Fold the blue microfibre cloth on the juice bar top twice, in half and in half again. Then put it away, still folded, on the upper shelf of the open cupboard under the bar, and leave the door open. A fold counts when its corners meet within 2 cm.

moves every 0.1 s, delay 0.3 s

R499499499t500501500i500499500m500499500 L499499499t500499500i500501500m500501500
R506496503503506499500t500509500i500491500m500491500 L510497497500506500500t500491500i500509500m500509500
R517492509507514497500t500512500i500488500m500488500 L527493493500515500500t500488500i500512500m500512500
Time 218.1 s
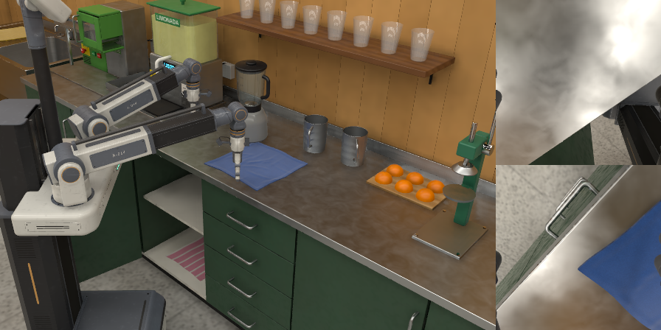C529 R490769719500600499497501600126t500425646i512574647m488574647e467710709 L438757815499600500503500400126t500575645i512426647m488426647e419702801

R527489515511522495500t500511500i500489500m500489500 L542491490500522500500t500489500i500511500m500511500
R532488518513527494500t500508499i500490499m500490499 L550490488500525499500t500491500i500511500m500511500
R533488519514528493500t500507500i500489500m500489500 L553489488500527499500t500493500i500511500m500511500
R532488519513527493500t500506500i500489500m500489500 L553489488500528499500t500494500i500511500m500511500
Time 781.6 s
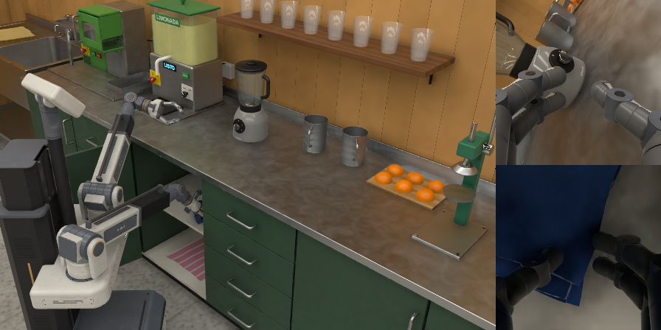C529 R445888809546582534574486434024t500479646i512520647m488520647e405833766 L419762831594518471470584454020t500519646i512482646m488482646e357763827

R499485503t500501500
R499488503
hold
hold
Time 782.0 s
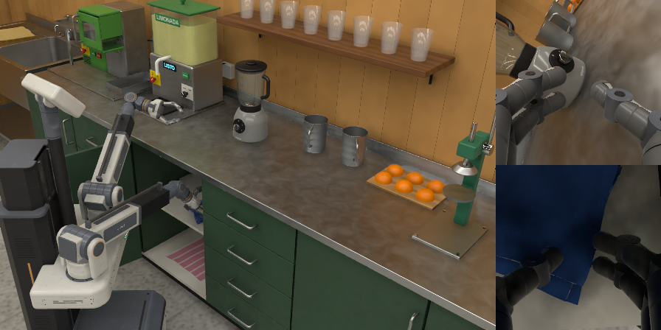C529 R445883810546582534574486434024t500479646i512520647m488520647e405828767 L419762831594518471470584454020t500519646i512482646m488482646e357763827

R500498500
hold
R500499499501500500500
R499501497504505501500
R499503495507510503500
R498504494508512504500
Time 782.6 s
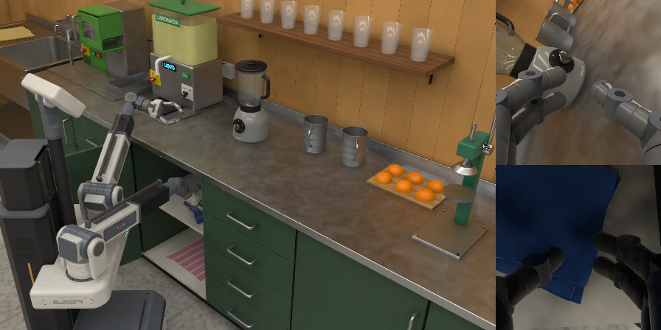C529 R445881811546582534574486434023t500479646i512520647m488520647e405827767 L419762830594518471470584454020t500519646i512482646m488482646e357763827

R498505493508513503500
R498505493508513503500
R498505494508512503500
R499506496505508502500
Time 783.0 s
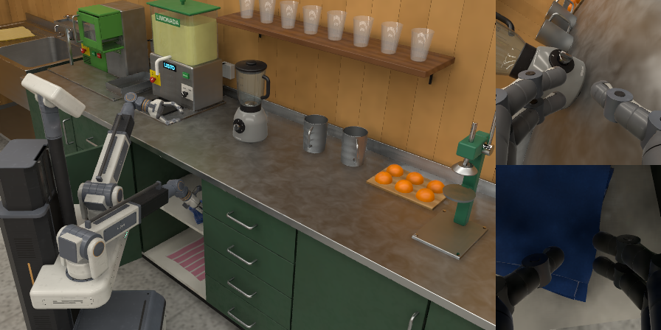C529 R445882809548580536565495424023t500479646i512520647m488520647e403830764 L419762830594518471470584454020t500519646i512482646m488482646e357763827

R499508498
R500508499
R500506500
R500504500
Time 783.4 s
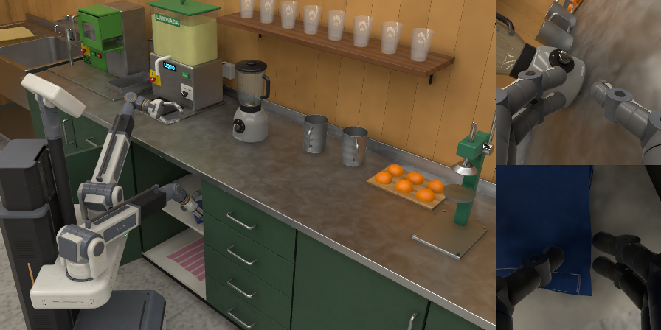C529 R444885807550579536553504415023t500479646i512520647m488520647e402833763 L419762831594518471470584454020t500519646i512482646m488482646e357763827

R499502499
hold
R500499500
R500499500
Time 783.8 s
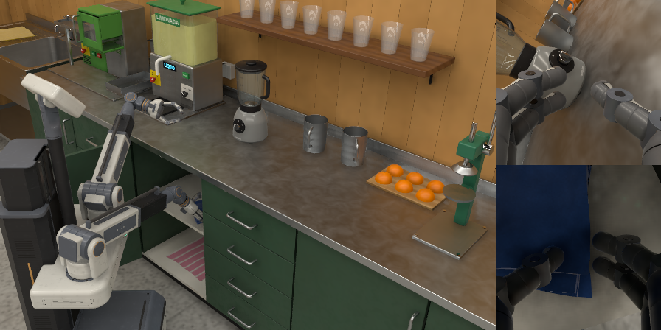C529 R444888807550579535553504415023t500479646i512520647m488520647e402835763 L419762831594518471470584454020t500519646i512482646m488482646e357763827

hold
hold
hold
R499498501498497500500t500502499i500498499m500498499
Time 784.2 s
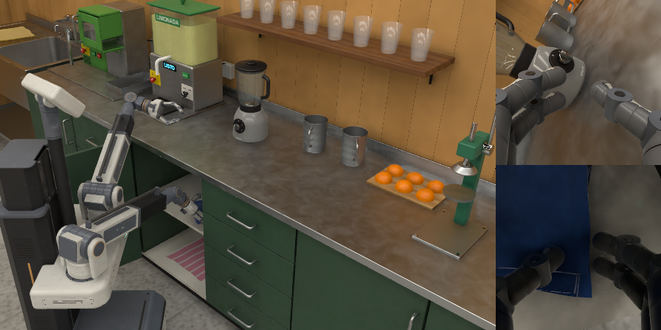C529 R444889807550579535553504415023t500479646i512520647m488520647e402835763 L419762831594518471470584454020t500519646i512482646m488482646e357763827

R498498503496495501500t500509497i500493498m500493498
R499498502496496501500t500502499i500498499m500498499
Rt500509497i500493498m500493498
R500498499500500500500t500515494i500488496m500488496
Rt500519492i500485495m500485495
